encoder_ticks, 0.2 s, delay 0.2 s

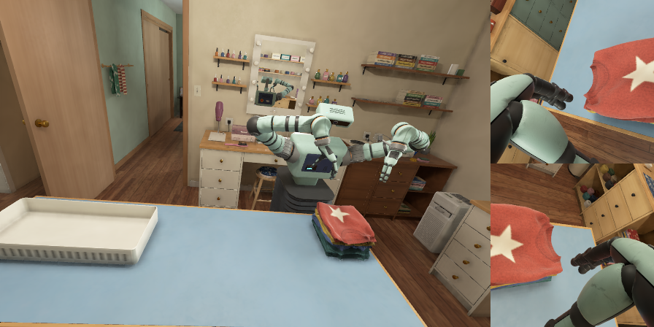R joints 133 78 -83 111 142 -90 52, 451 -144 1134, -14 -11 -98, 77 61 -18, 81, tips 13 -8 104, 18 86 105, 3 87 105. L joints 129 78 -77 111 141 -93 54, 451 147 1134, -14 10 -99, -77 61 17, 81, tips 12 9 104, 18 -88 105, 3 -88 105. Torso joints 168. Base. Camera 1276 -607 1514, -90 13 -41, 9 99 11
3566,2935,1099,3306,3660,1021,2640,81,13,-8,104,18,86,105,3,87,105,3511,2937,1169,3308,3654,988,2665,81,12,9,104,18,-88,105,3,-88,105,168,0,0,2048

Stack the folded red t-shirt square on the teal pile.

3703,2927,1033,3281,3764,908,2779,81,12,-10,103,18,89,104,3,90,105,3659,2932,1090,3284,3762,882,2797,81,12,10,103,18,-89,104,3,-89,105,159,0,0,2048
